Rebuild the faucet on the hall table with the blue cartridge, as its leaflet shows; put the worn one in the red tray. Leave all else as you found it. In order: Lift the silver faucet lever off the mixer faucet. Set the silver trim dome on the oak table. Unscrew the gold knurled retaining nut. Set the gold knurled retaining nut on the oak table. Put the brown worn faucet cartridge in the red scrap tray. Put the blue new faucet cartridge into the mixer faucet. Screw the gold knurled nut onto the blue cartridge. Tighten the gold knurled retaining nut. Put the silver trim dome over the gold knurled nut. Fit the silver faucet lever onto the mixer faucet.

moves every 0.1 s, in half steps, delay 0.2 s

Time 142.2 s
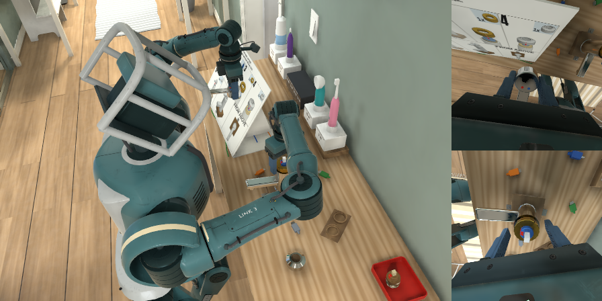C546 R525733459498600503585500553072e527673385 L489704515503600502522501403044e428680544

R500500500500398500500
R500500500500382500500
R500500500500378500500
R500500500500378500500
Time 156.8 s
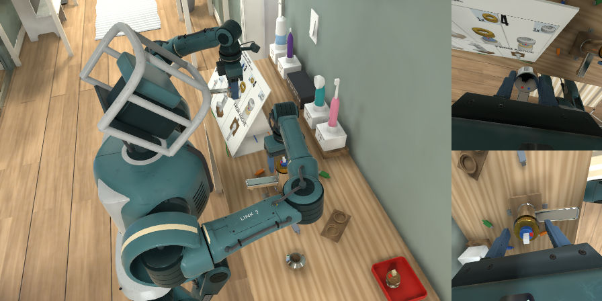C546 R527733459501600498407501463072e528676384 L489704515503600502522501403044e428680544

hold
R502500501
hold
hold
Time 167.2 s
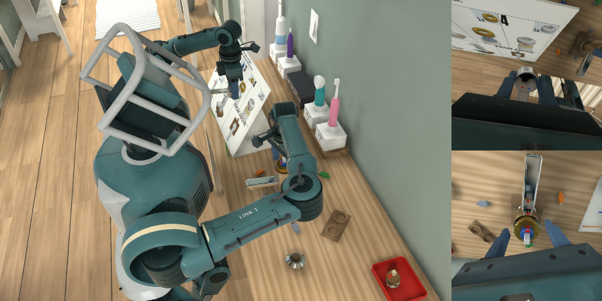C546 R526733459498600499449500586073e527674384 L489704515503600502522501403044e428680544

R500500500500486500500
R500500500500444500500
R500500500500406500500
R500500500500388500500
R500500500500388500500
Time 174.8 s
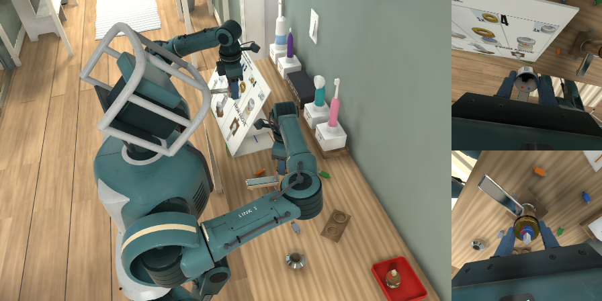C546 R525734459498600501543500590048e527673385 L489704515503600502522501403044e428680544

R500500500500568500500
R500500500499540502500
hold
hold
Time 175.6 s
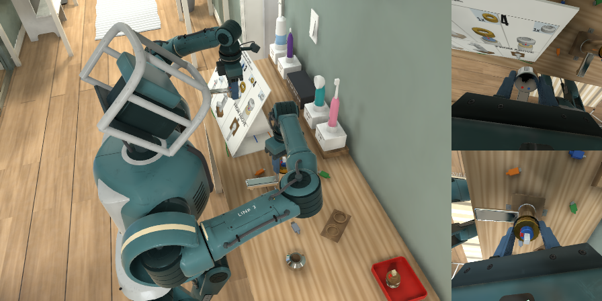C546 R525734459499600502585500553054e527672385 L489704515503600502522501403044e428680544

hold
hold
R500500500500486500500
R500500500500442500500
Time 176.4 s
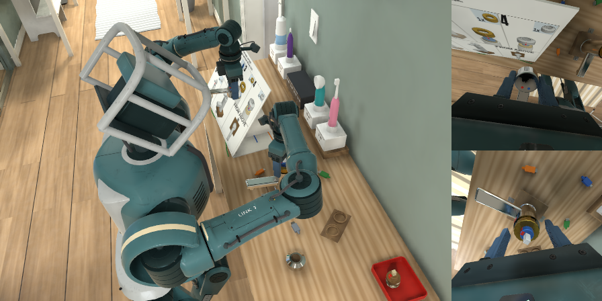C546 R525734459498600501550500587073e527673385 L489704515503600502522501403044e428680544

R500500500501382498500
R500500500500380500500
R502500501500380500500
R502500501500382500500
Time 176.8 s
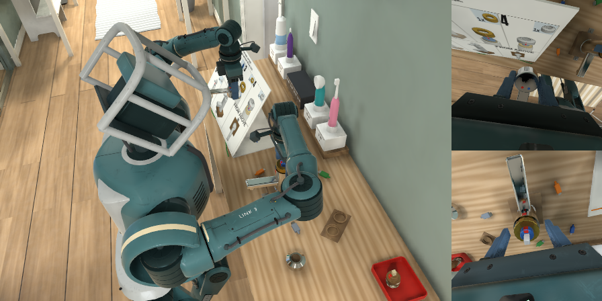C546 R526734458498600499465500594073e527674384 L489704515503600502522501403044e428680544

R500500500500382500500
R498500499500382500500
R498500499500382500500
R500500500500384500500
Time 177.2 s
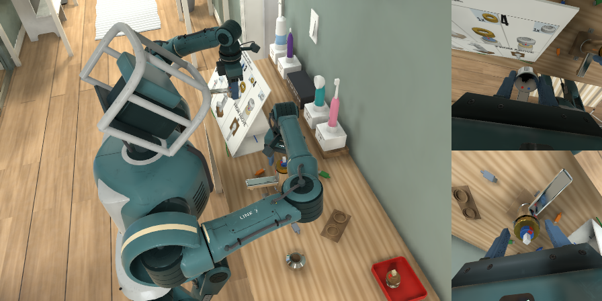C546 R527733459499600498406500533073e527675384 L489704515503600502522501403044e428680544

R502500501500382500500
R500500500501380498500
R498500499501382498500
R500500500500382500500
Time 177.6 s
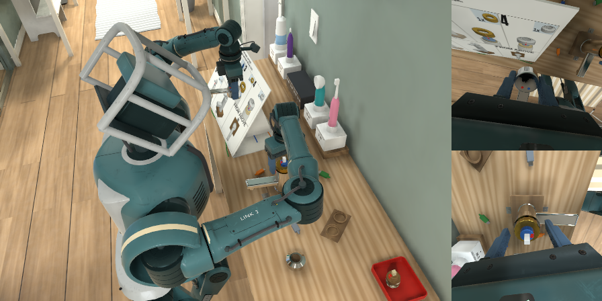C546 R527734459501600498414500449073e528676384 L489704515503600502522501403044e428680544

R500500500500382500500
R500500500500382500500
R501500498500382500500
R500500500500382500500
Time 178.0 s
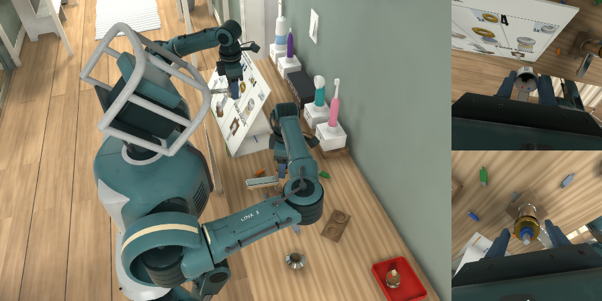C546 R527734460502600500484501401073e528677384 L489704515503600502522501403044e428680544

R498500499500382500500
R498500499498382499500
R500500500498396499500
R502500501500440500500
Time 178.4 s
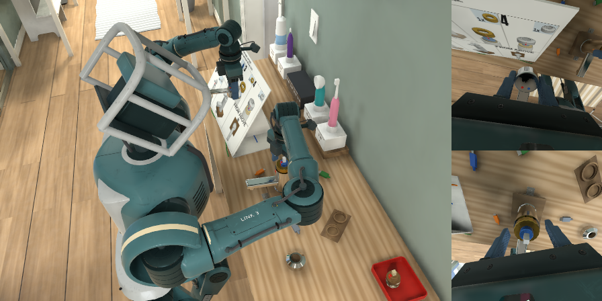C546 R526733460501600502565501424073e528678384 L489704515503600502522501403044e428680544

R500500500500480500500
R500500500
hold
hold
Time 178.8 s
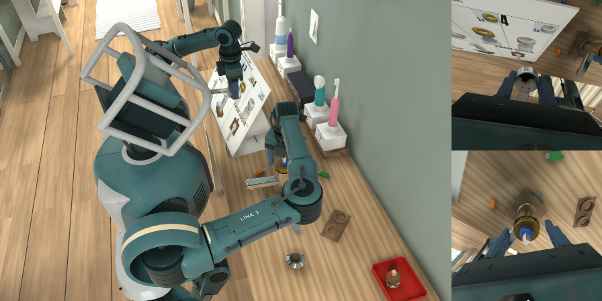C546 R526734460501600502589500454073e527678385 L489704515503600502522501403044e428680544

R500500500502502501460
R500500500502500501460
R500500500500500500460
R500500500500500500460
R500500500500500500460
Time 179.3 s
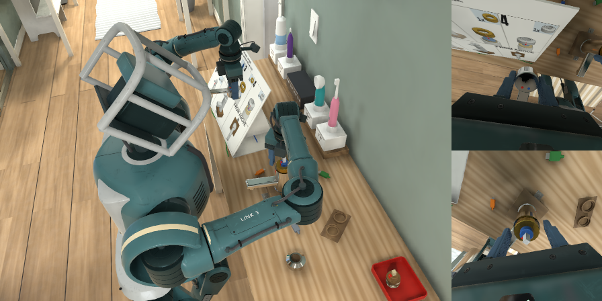C546 R526734460500600503589501453062e527678384 L489704515503600502522501403044e428680544

R500500500500500500490
R500500500500500500490
R500500500500500500490
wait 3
R500500500500510500500
R500500500500540500500
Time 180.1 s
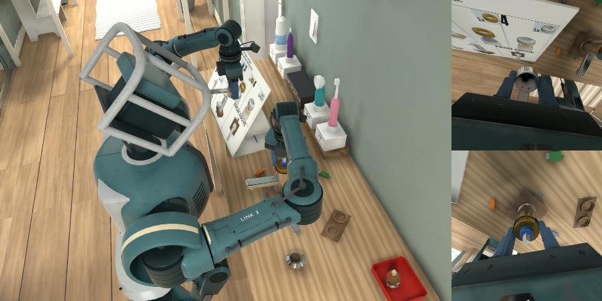C546 R526734460501600502588501453048e527678384 L489704515503600502522501403044e428680544

R500500500500570500500
R500500500500582500500
R500500500500582500500
R500500500501584503500
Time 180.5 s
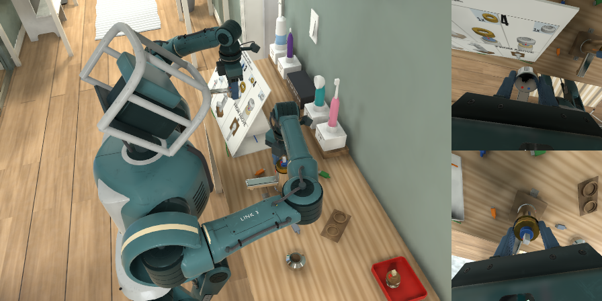C546 R526734460502600502569500427049e527677384 L489704515503600502522501403044e428680544

R500500500502584501500
R500500500502584501500
R500500500502566501500
R500500500502548501500
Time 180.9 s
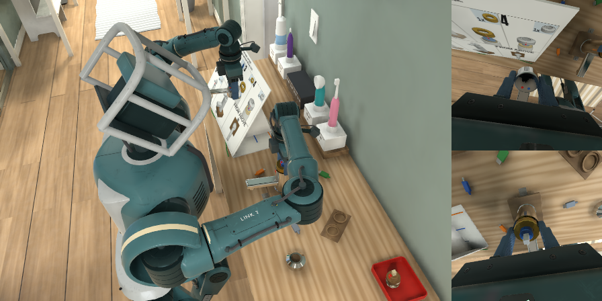C546 R526734460503600500516500401049e527677384 L489704515503600502522501403044e428680544

R500500500500532500500
R500500500500530500500
R500500500500494500500
hold
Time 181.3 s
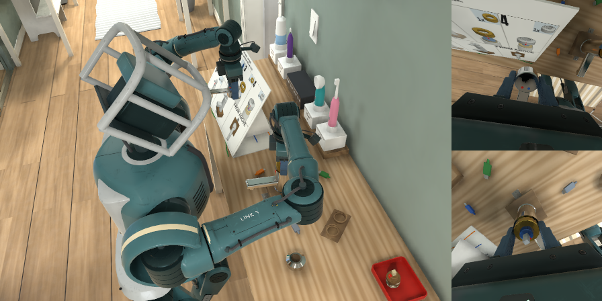C546 R527734460502600500484500401048e528677384 L489704515503600502522501403044e428680544

hold
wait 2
R500500500500500500525
hold
hold
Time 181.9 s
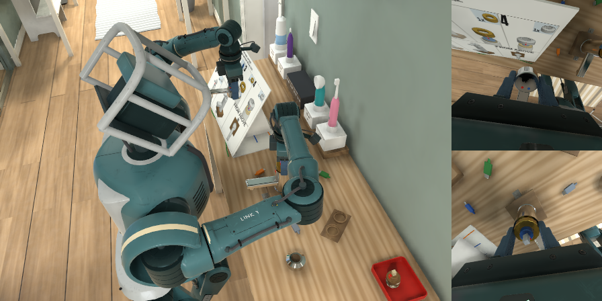C546 R527734460502600500488500401048e527677384 L489704515503600502522501403044e428680544

hold
hold
hold
hold
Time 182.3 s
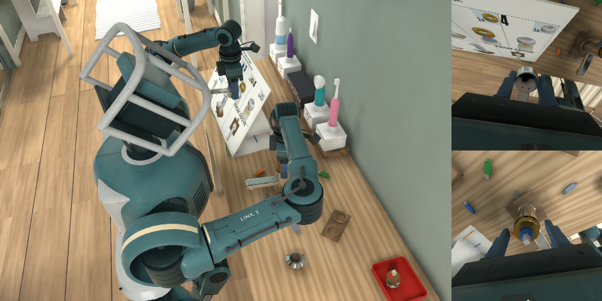C546 R527734460502600500488500401073e527677384 L489704515503600502522501403044e428680544

R500500500500486500500
R500500500500444500500
R500500500500406500500
R498500499500388500500
R498500499500386500500
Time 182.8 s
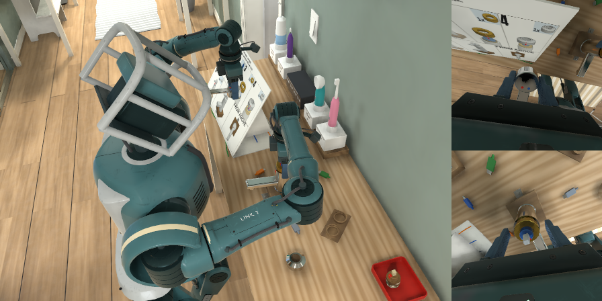C546 R527734460502600500506500400073e527677384 L489704515503600502522501403044e428680544

R500500500500400500500
R500500500500442500500
R500500500
hold
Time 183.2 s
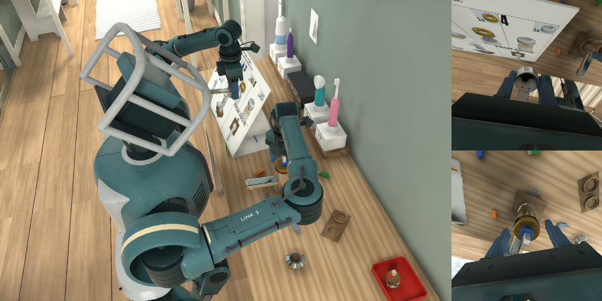C546 R526734460501600502575500434073e527677384 L489704515503600502522501403044e428680544

R502500501501500498500
hold
R500500500500500500500
hold
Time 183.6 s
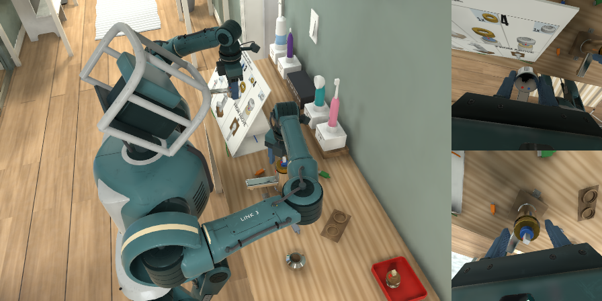C546 R526734460501600502581500441073e527678384 L489704515503600502522501403044e428680544

hold
R500500500500500500460
R500500500500500500460
R500500500500500500460
R500500500500500500460
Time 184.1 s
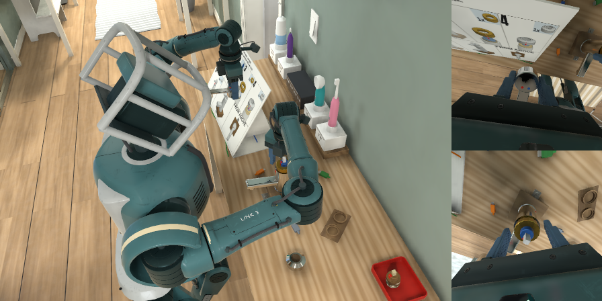C546 R526734460501600502581500441064e527677384 L489704515503600502522501403044e428680544

R500500500500500500460
R500500500500500500490
R500500500500500500490
R500500500500500500490
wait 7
R500500500500502500500
R500500500500510500500
R500500500500520500500
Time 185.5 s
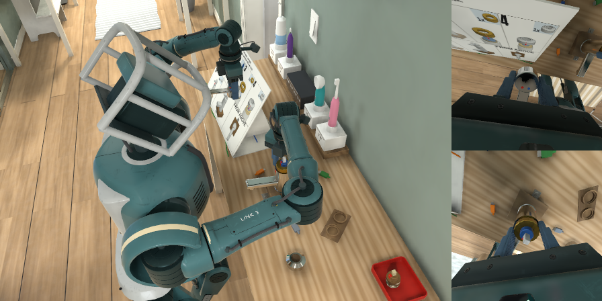C546 R526734460502600502581500441048e527677384 L489704515503600502522501403044e428680544

R498500499500524500500
R498500499500526500500
R499500502500522500500
R500500500499516502500
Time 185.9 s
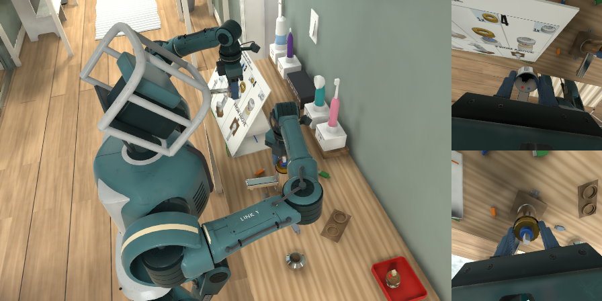C546 R526734460502600502575500434048e527677384 L489704515503600502522501403044e428680544

R500500500500512500500
R500500500500510500500
R500500500500498500500
hold
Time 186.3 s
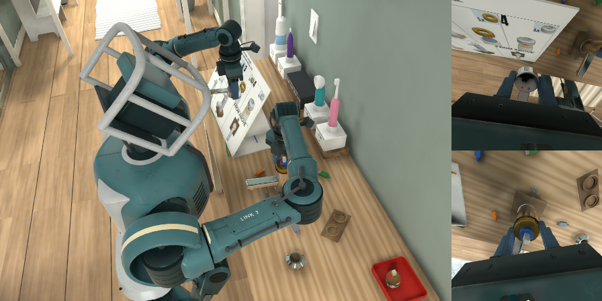C546 R526734460502600502567500426048e527677384 L489704515503600502522501403044e428680544

hold
hold
hold
R500500500500500500524
hold
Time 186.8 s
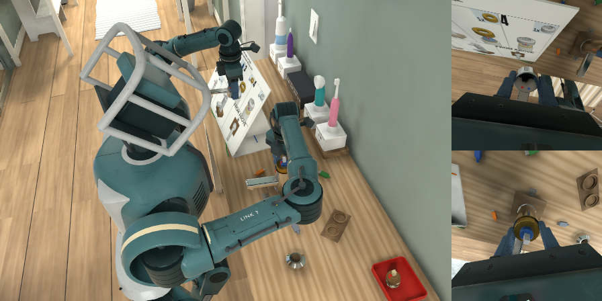C546 R526734460502600502567500426048e527677384 L489704515503600502522501403044e428680544

hold
hold
hold
hold
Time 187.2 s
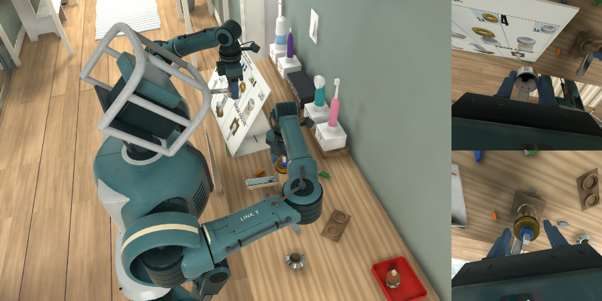C546 R526734460502600502567500426071e527677384 L489704515503600502522501403044e428680544

hold
R500500500500488500500
R500500500500462500500
R500500500500464500500
R500500500500484500500
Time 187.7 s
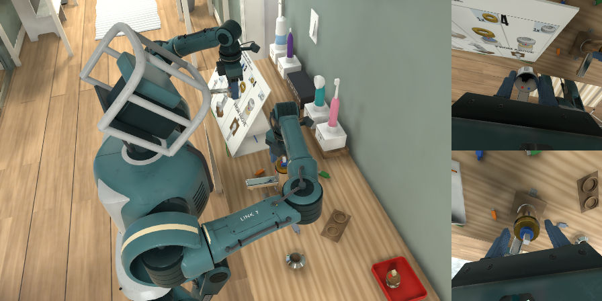C546 R526734460502600502572500430072e527677384 L489704515503600502522501403044e428680544

hold
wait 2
R500500500500500500460
R500500500500500500460
R500500500500500500460
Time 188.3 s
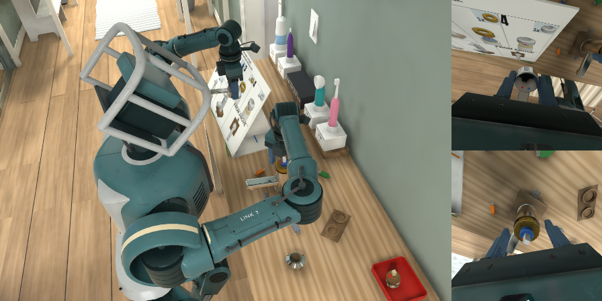C546 R526734460502600502580500440072e527677384 L489704515503600502522501403044e428680544

R500500500500500500460
R500500500500500500460
R500500500500500500490
R500500500500500500490
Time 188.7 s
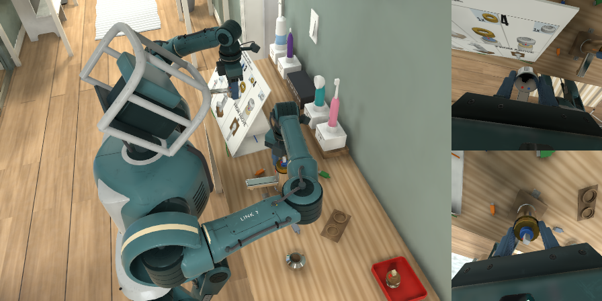C546 R526734460502600502580500440048e527677384 L489704515503600502522501403044e428680544

R500500500500500500490
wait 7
R500500500500502500500
R500500500500510500500
R500500500500520500500
R498500499500526500500
R498500499500526500500
R500500500500522500500
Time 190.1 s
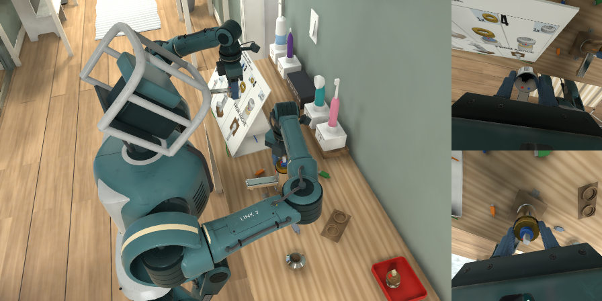C546 R526734460502600502577500436048e527677385 L489704515503600502522501403044e428680544

R499500502500516500500
R500500500500512500500
R500500500500510500500
R500500500500512500500
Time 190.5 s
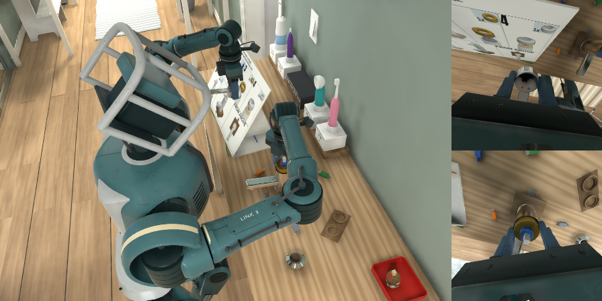C546 R526734460502600502567500426048e527677384 L489704515503600502522501403044e428680544

R500500500500516500500
R500500500500522500500
R500500500500524500500
R500500500500524500500
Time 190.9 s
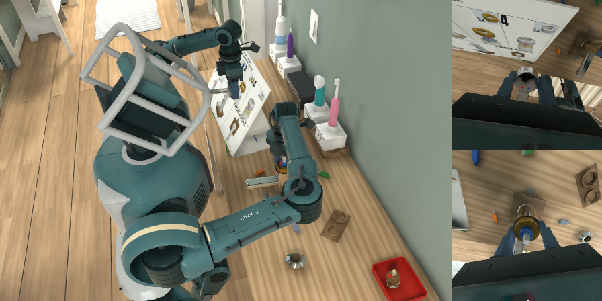C546 R526734460502600501561500421048e527677384 L489704515503600502522501403044e428680544

R500500500500524500500
R500500500500524500500
R502500501500518500500
R500500500500514500500
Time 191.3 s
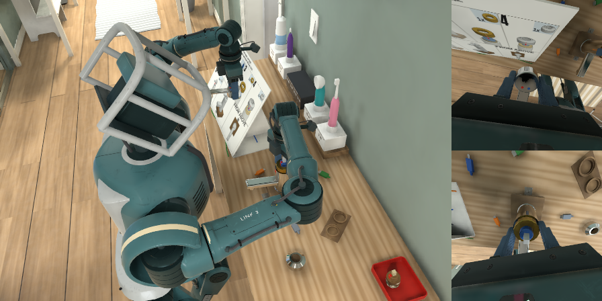C546 R526734460503600501548500413048e527677384 L489704515503600502522501403044e428680544

R500500500500512500500
R500500500500500500500
hold
hold
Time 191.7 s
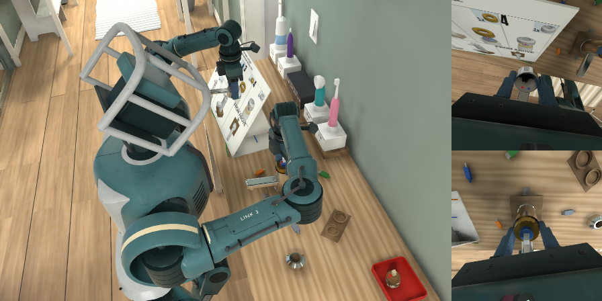C546 R526734460503600501540500408048e527677384 L489704515503600502522501403044e428680544

hold
hold
R500500500500496500524
hold
hold
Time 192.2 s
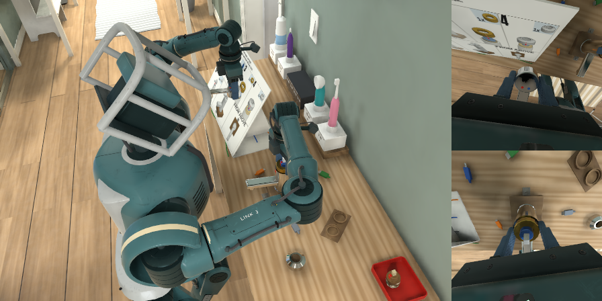C546 R526734460503600501540500409049e527677384 L489704515503600502522501403044e428680544

R500500500500500500500
hold
hold
R500490500
R500478500
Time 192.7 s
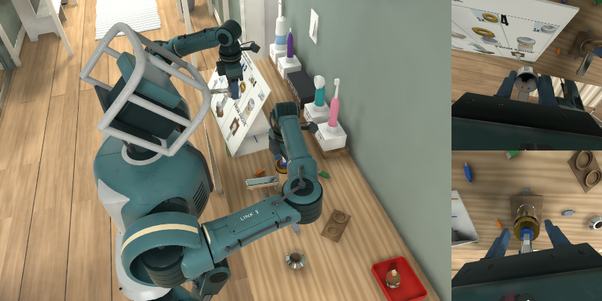C546 R526734460503600501541499409072e527677384 L489704515503600502522501403044e428680544

R498464499500502500500
R498454499500504500500
R500440496500504500500
R502434490500504500500
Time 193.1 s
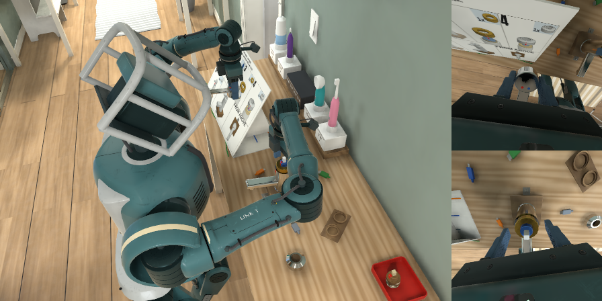C546 R526730460503600501541499409072e527675384 L489704515503600502522501403044e428680544

R502440472500506500500
R502456453500506500500
R501480436500504500500
R502500430500504500500
